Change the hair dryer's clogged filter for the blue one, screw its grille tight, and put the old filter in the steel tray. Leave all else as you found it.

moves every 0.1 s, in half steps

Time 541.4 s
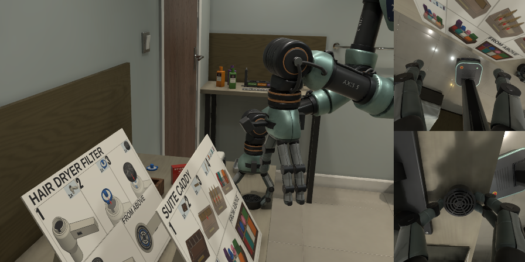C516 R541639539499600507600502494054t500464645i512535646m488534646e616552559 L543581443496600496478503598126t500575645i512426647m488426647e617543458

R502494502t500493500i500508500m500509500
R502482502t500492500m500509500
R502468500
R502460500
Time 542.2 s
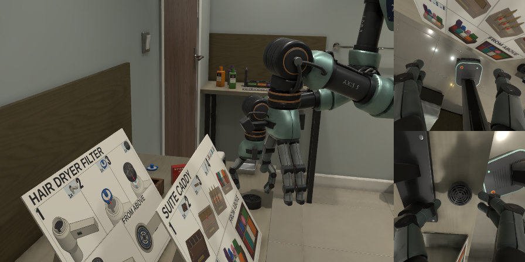C516 R541629540499600507600502494070t500456645i512542646m488543646e620552560 L543581444496600496478503598126t500575645i512426647m488426647e617543458

hold
hold
hold
R502470498t500509501i500491501m500492500
R502440498500502500500t500513501i500488501m500488500
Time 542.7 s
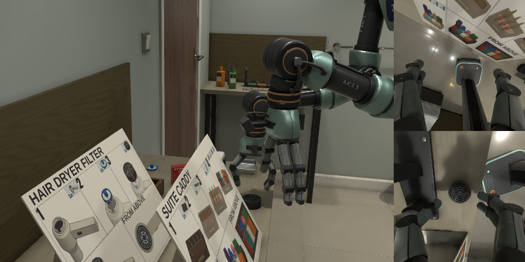C516 R541624539499600507600502494063t500460645i512539647m488540647e620552559 L543581444496600496478503598126t500575645i512426647m488426647e617543458

R500414498500516500500t500512500i500488500m500488499
R499402496502534500500t500512500i500488500m500488500
R491406494502564500500t500513500i500487500m500488500
R479418493500590500500t500512500i500488500m500488500
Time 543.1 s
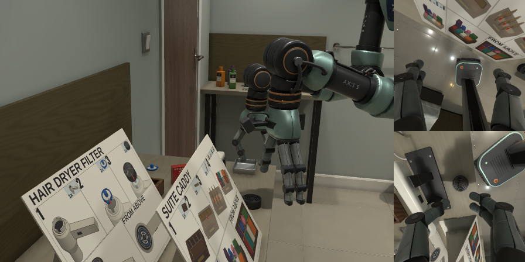C516 R539605539501600507591503458033t500475646i512524647m488525647e621552557 L543581444496600496478503598126t500575645i512426647m488426647e617543458

R459434491500600498500t500512500i500487500m500488500
R445452488500600498500t500504499i500497499m500497499
R434466485500602500500t500511496i500492497m500492497
R430478482500602500500t500501500i500499500m500498500
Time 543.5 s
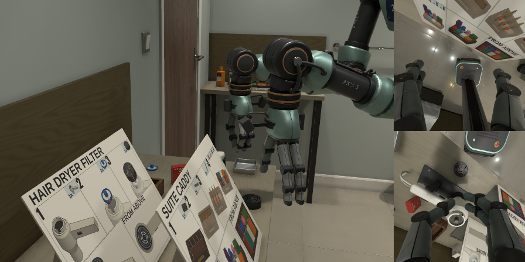C516 R527595539506600505536502407013t500486644i512515645m488516645e608549554 L543581443496600496478503598126t500575645i512426647m488426647e617543458

R427488480500598500500t500508497i500493498m500493498
R431496481500582502500t500513495i500488497m500489497
R444496484500556502500t500499501i500501501m500501501
R463496490500528502500t500503500i500497500m500497500
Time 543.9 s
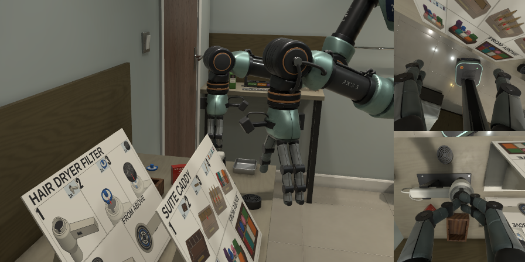C516 R514594536508600501485503401001t500492642i512509645m488511645e593543552 L543581443496600496478503598126t500575645i512426647m488426647e617543458

R484498497500510502500t500491505i500506503m500504503
Rt500495502i500503501
hold
hold
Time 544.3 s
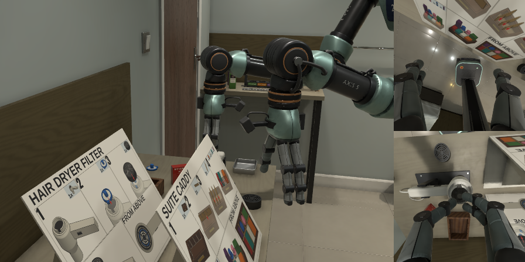C516 R513594536507600501483502401010t500486645i512513646m488513647e591542552 L543581444496600496478503598126t500575645i512426647m488426647e617543458

R502512500t500499500
R504526501498500500500
R506526501
R504520501
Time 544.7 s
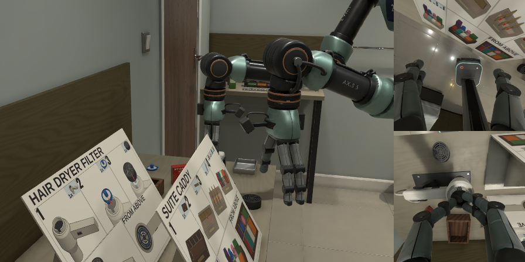C516 R513599536508600500483502401011t500486645i512513646m488513647e592543553 L543581444496600496478503598126t500575645i512426647m488426647e617543458

R504516501
R502512500
R502508498
Rm500502500
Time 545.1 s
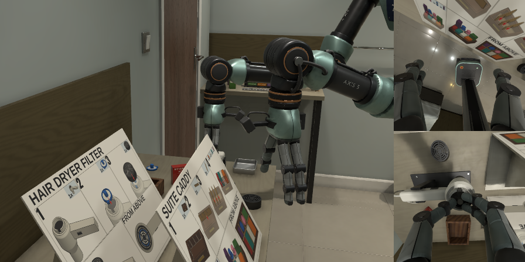C516 R513601536507600500483501401009t500486645i512512645m488512646e592543553 L543581444496600496478503598126t500575645i512426647m488426647e617543458

hold
Rt500499501i500503502m500503501
R504504501t500503501i500499502m500499501
Ri500498501m500498501
